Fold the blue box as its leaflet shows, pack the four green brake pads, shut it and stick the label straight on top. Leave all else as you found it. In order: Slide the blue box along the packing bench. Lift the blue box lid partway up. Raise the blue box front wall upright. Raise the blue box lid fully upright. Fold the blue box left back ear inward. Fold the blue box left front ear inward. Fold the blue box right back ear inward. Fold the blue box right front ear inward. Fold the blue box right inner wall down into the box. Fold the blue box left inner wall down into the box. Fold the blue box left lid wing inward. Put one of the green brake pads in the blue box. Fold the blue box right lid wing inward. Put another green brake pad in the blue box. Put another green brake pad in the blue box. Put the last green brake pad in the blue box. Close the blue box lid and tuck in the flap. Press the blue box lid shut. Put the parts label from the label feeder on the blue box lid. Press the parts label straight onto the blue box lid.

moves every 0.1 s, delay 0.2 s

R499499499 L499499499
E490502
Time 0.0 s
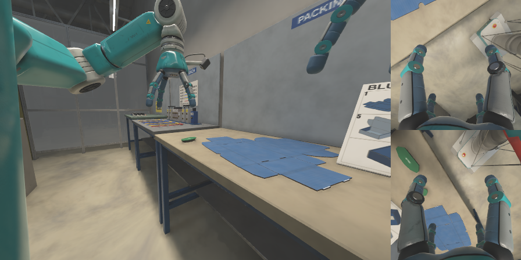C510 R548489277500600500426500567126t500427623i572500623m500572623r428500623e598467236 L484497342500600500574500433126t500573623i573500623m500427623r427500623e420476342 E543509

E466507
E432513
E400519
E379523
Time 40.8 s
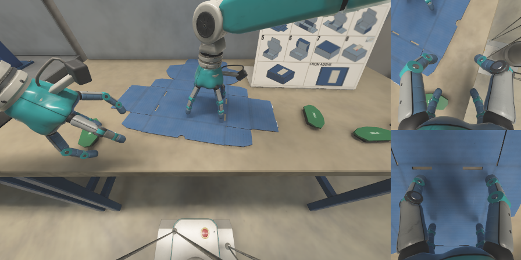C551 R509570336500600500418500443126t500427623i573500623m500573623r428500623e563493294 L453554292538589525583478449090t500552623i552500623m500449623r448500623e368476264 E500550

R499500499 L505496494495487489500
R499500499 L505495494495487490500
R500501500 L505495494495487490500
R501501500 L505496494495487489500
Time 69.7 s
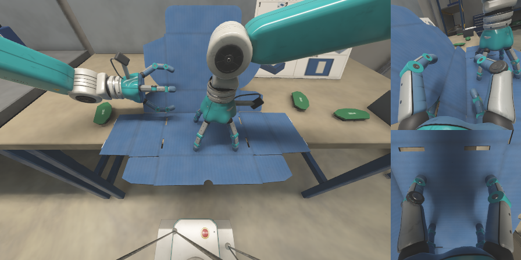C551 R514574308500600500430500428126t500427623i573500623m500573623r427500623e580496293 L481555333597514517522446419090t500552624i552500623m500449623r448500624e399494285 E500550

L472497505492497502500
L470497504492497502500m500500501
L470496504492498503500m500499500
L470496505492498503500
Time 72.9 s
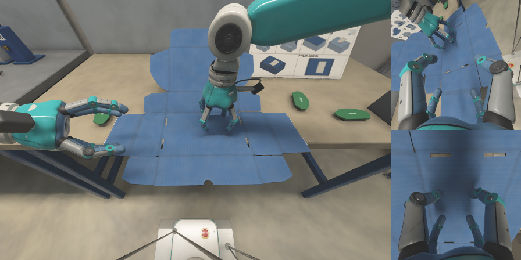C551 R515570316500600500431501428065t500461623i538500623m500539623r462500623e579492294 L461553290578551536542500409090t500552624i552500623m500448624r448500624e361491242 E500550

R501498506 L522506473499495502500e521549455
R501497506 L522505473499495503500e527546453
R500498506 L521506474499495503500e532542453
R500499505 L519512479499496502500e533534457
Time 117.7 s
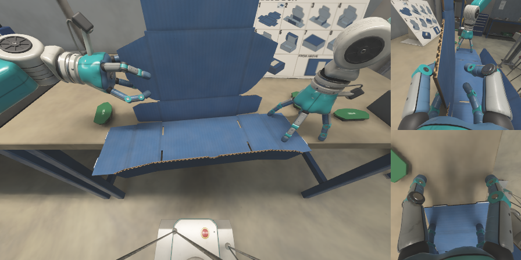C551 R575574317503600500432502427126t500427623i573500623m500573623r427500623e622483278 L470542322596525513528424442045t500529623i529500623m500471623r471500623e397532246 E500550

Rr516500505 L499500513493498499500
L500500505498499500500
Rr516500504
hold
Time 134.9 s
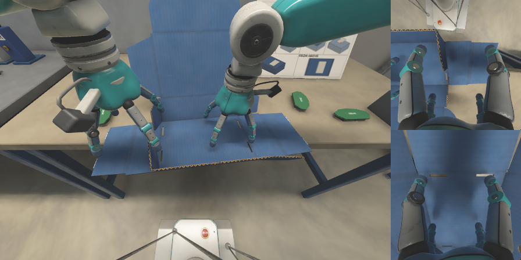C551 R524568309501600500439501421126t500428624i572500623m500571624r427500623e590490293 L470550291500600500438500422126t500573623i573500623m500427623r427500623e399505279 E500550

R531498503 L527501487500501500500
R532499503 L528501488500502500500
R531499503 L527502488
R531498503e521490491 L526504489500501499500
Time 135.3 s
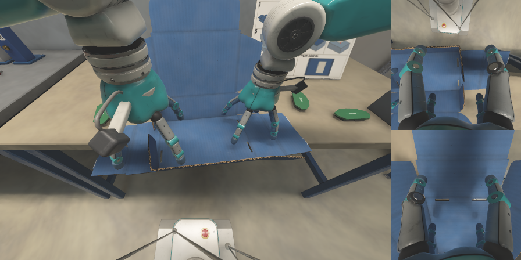C551 R538567311501600500439501421126t500428624i573500623m500573623r427500623e601487290 L482551285500600500436500423126t500573623i573500623m500427623r427500623e410505283 E500550

R531498504 L521509490500501499500
R531498504 L513518492500501500500
R531498503 L506525495
R531498504 L503527497e501514491
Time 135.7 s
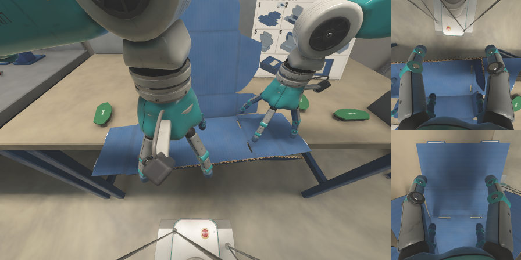C551 R551568313501600500439501421126t500428624i573500623m500573623r427500623e611484286 L493554281501600500434500425126t500573623i573500623m500427623r427500623e421508284 E500550

R531498507 L501528498
R528498513 L500529499
R521498513 L499523499
R510498507 L499510499
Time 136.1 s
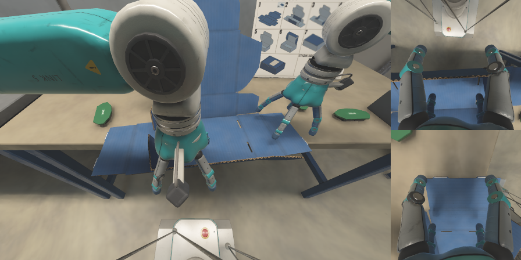C551 R565568316501600500439501421126t500428624i573500623m500573623r427500623e619481281 L495566279500600500434500425126t500573623i573500623m500427623r427500623e422513281 E500550

hold
hold
hold
L500499500
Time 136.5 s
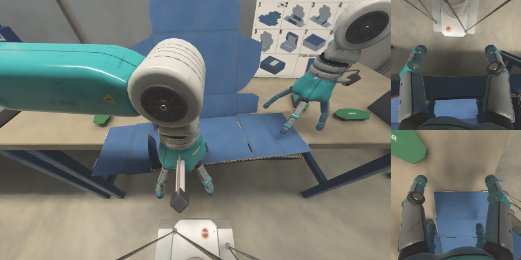C551 R571567319501600500439501421126t500428624i573500623m500573623r427500623e621480280 L495573279500600500434500425126t500573623i573500623m500427623r427500623e422515279 E500550

R500498500
R502498502500501500500 L499498503
R503498504500502500500 L499498507
R503498505500502500500 L499498509
R503498506500502500500 L499498509
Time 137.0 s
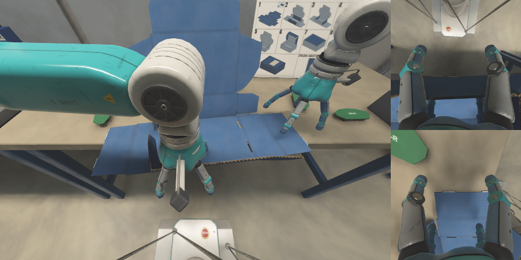C551 R571567320501600500438501421126t500428624i573500623m500573623r427500623e621480280 L494573280500600500434500425126t500573623i573500623m500427623r427500623e422515279 E500550

R504498506501502500500 L498499509
R504498505501502500500 L498499509e498500500
R505498505500502500500 L499498509
R504498506500502500500 L499498509t500500499
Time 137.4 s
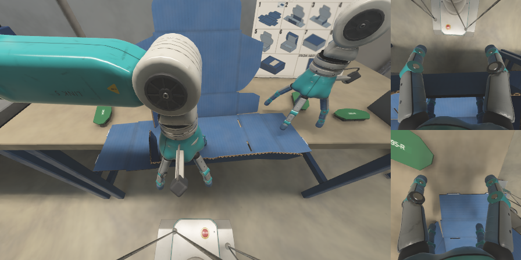C551 R572567323501600501436501423126t500428624i573500623m500573623r427500623e621480280 L494573284500600500434500425126t500573623i573500623m500427623r427500623e422513280 E500550

R502498506 L498498509
R500498506 L498499509
R499498506 L498499509
R499499506 L499498508
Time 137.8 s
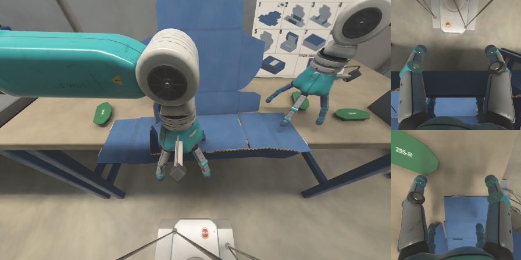C551 R574567325501600501434501425126t500428624i573500623m500573623r427500623e620480280 L493572288500600500434500425126t500573623i573500623m500427623r427500623e421513281 E500550

R499499507 L499499506
R499498507 L500501503499500500500
R499498507 L500503501498500500500
R499499506 L500503501
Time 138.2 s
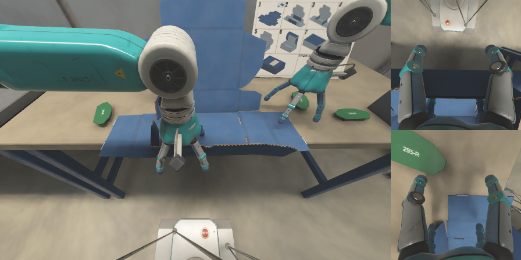C551 R573567329501600501434501425126t500428624i573500623m500573623r427500623e618481282 L492573292500600500434500425126t500573622i573500623m500427623r427500623e421511282 E500550

R499499506 L500503500499500500500t500500501i500500501
R499498507 L500503500498500500500
R499498507 L499504500497500500500
R498499506 L499506500
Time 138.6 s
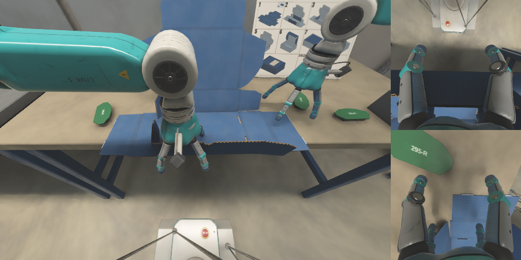C551 R573567332501600501434501425126t500428624i573500623m500573623r427500623e616482283 L493574293501600498434499425126t500573623i573500623m500427623r427500623e421512282 E500550

R499499504 Li499500500r502500501
R500499502
hold
Lm500501501r503500502
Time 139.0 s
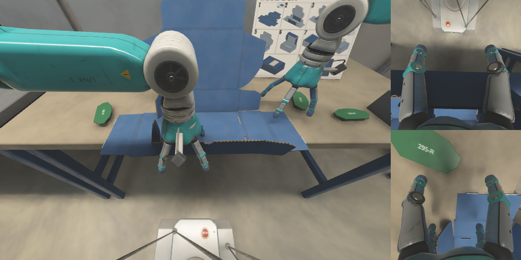C551 R572567334501600501434501425126t500428624i573500623m500573623r427500623e614482285 L493574293501600498434499425126t500573623i573500624m500427623r426500622e422512282 E500550

L498506500496501500500
hold
Lr504500502
hold
hold
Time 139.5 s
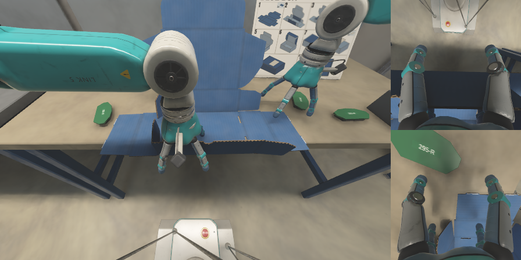C551 R573567334501600501434501425126t500428624i573500623m500573623r427500623e614482285 L493574293501600498434499425126t500573623i572500623m500427623r426500623e422512282 E500550

R500499501
R500499502 Lr504500502
R500499502 Lr505500502
hold
Li500500499
hold
R498499501500501500500
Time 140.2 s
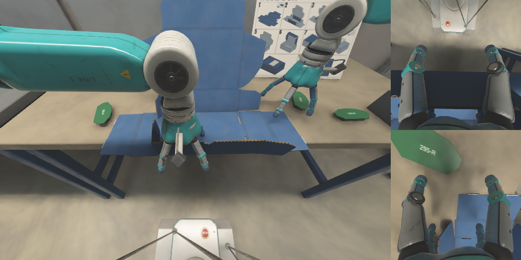C551 R573567335501600501434501425126t500428624i573500623m500573623r427500623e614482285 L493574293501600498434499425126t500573623i572500623m500427623r426500623e422512282 E500550

R493499504500502500500 L498506500497502501500i501500500r506500502
R489500505500502500500 L497506501496503501500
R488500503500502500500 L497506502496505501500
R489499501 L496506503497507501500m500503501
R488499500e493498505 L495505503496509501500
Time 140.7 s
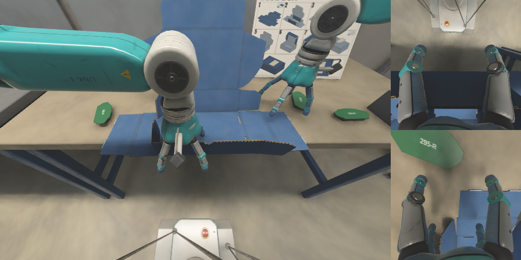C551 R570568336501600501433501426126t500428624i573500623m500573623r427500623e612483286 L492574293500600498433498426126t500573623i573500623m500426623r427500623e422511282 E500550

R490499496 L495505503496509500500r504500501
R496499489 L496506502497507499500m500505502r503500501
R500500483 L497506501497504499500t500500499m500506502
R501499481 Lr502500501
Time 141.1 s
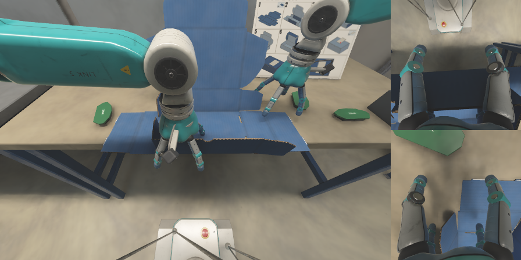C551 R565568335501600501432501427126t500428624i573500623m500573623r427500623e610483287 L491574295498600498425497433126t500573623i573500623m500425622r429500624e422510283 E500550

R499499481 L499506500496502498500m500507502
R498500481 Lr501500501
R497500481 L498506499
R496499482 Lm500506502
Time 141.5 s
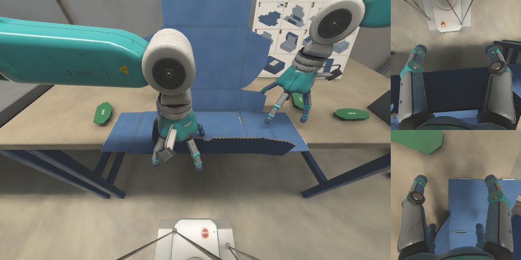C551 R565568327501600501431501427126t500428624i573500623m500573623r427500623e614482285 L491574295499600498424498435126t500573623i573500623m500426622r428500623e421509283 E500550

R493499483 Lt500500501m500506503
R491499483
R490499484r501500500 Lm500507503
R488499486 Lm500507503r502500501
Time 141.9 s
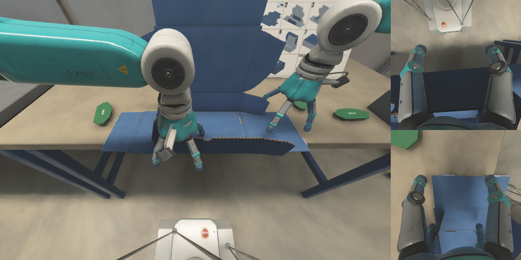C551 R563568319501600501431501427126t500428624i573500623m500573623r427500623e617482283 L491574295499600498424498435126t500573623i573500623m500427622r428500623e421509283 E500550

R486499489 Lt500499500
R483499491
R482499493r499500500
R481498495r498500500
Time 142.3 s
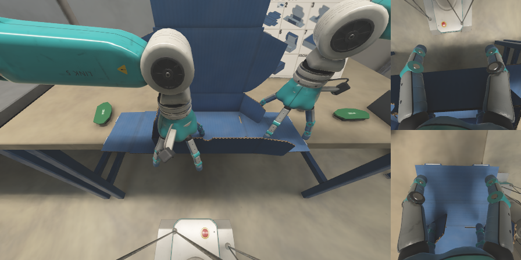C551 R558568313501600501431501427126t500428624i573500623m500573623r429500623e616483283 L491574295500600498424498436126t500573623i573500623m500427623r428500623e421509283 E500550

R481499498e487501509 Lm500507503
R481499500
R481500502r498500499 Lt500501500
R481500504 Lr501500501
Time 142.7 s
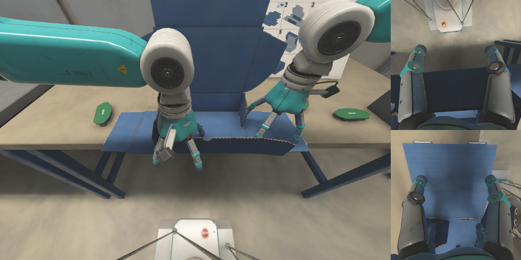C551 R550568310501600501431501427126t500428624i573500623m500573623r428500624e611484286 L491574295500600498424498436126t500572623i573500623m500427623r428500623e420509284 E500550

R482501506
R482502507
R483502510r497500499
R486502513 Lm500507502
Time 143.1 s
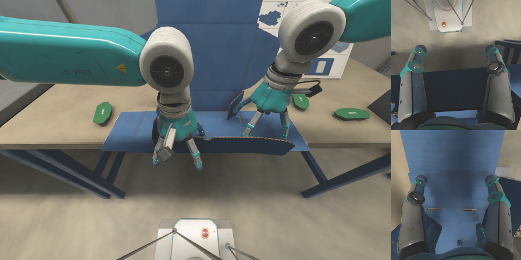C551 R542568311501600501432501427126t500428624i573500623m500573623r428500624e604486289 L491573295500600498424499436126t500573623i573500623m500427623r427500623e420509284 E500550

R490502512
Rr498500499 Lt500499500
R499499502
Rr499500499 Lr501500500
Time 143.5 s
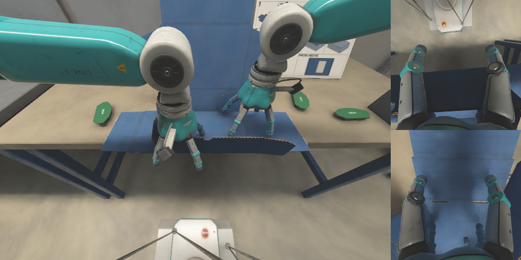C551 R536570316501600501432501427126t500428624i573500623m500573623r427500623e598488292 L491573295500600498424499436126t500573623i573500623m500427623r427500624e420509284 E500550

hold
Rr499500499
Lm500508503
R501499500
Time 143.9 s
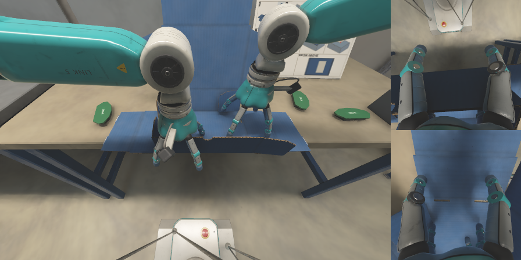C551 R536570316501600501432501427126t500428624i573500623m500573623r427500623e598488292 L491573295500600498423499436126t500572623i573500623m500427623r427500623e421509284 E500550

R508498496
R518496491499501500500r500500499
R524496490r501500500 Lt500501500
R526496492500501500500 Lr502500501
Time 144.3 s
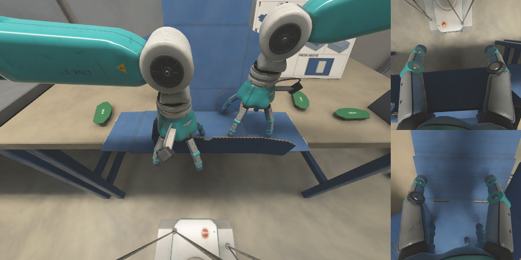C551 R537570315501600501432501427126t500428624i573500623m500573623r426500622e599487291 L491573295500600498423499436126t500572623i573500623m500427623r427500623e420509283 E500550

R526496495
R526496497r500500501
R527497498
R527497497
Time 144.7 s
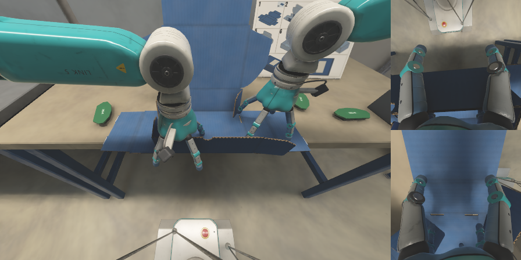C551 R548568312501600501431501428126t500428624i573500623m500573623r427500622e609485287 L491573295500600498423499436126t500573623i573500623m500427623r427500623e420509284 E500550

R527497497
R527497497 Lt500499499
R527497496
R527497495e517489487
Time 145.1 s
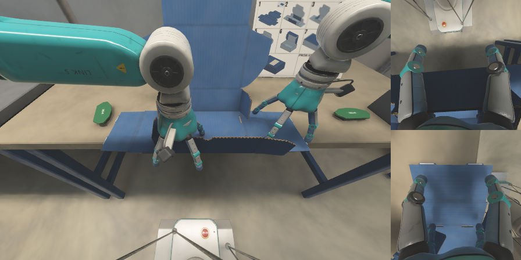C551 R561567311501600501431501428126t500428624i573500623m500573623r427500623e618482282 L491573295500600498423499436126t500573623i573500623m500427623r427500623e420509283 E500550

R522497489
R514497481
R504499476 Lt500500501
R495500476
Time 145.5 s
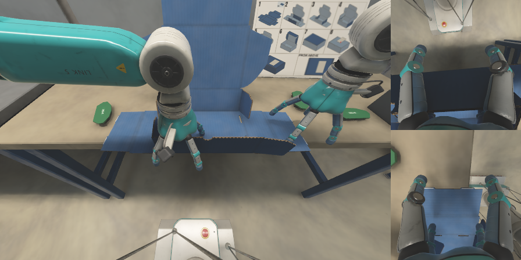C551 R572566308501600501431501428126t500428624i573500623m500573623r427500623e626478276 L491574295500600498423499436126t500572622i573500623m500427623r427500623e420509283 E500550

R485501483
R478502492 Lr503500501
R482501498
hold
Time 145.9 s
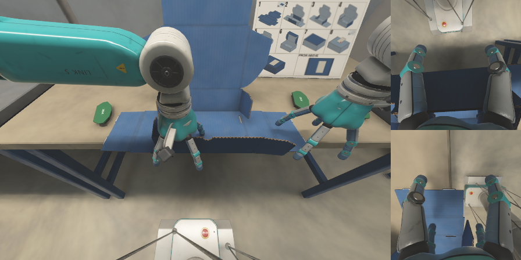C551 R570567298501600501431501428126t500428624i573500623m500573623r427500623e628478273 L491574295500600498423499436126t500573623i573500623m500427623r427500623e420509284 E500550

hold
Lr503500502
hold
hold
